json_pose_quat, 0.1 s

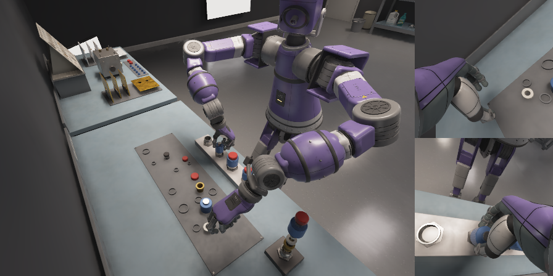R 349 -45 79, 29 -14 -95, -86 39 -32, 34, tips 14 21 124, 24 69 125, 6 71 125, -10 42 57. L 590 310 162, 0 0 -100, -98 17 0, 50, tips 15 -14 125, 24 -79 126, 6 -79 126, -10 -40 66. Base. Camera 814 573 789, -41 -64 -65, -83 55 -2
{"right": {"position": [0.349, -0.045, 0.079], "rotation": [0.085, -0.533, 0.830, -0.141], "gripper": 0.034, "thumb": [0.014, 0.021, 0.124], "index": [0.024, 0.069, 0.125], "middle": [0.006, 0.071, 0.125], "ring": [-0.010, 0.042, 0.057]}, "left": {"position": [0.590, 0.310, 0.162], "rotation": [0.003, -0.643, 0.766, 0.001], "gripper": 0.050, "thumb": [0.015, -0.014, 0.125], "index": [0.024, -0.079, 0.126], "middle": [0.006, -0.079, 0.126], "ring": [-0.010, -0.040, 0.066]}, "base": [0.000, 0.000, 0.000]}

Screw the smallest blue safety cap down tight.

{"right": {"position": [0.351, -0.045, 0.078], "rotation": [0.049, -0.304, 0.937, -0.166], "gripper": 0.019, "thumb": [0.018, 0.054, 0.113], "index": [0.022, 0.054, 0.121], "middle": [0.005, 0.054, 0.119], "ring": [-0.010, 0.041, 0.057]}, "left": {"position": [0.591, 0.310, 0.162], "index": [0.024, -0.079, 0.125], "ring": [-0.010, -0.041, 0.065]}}
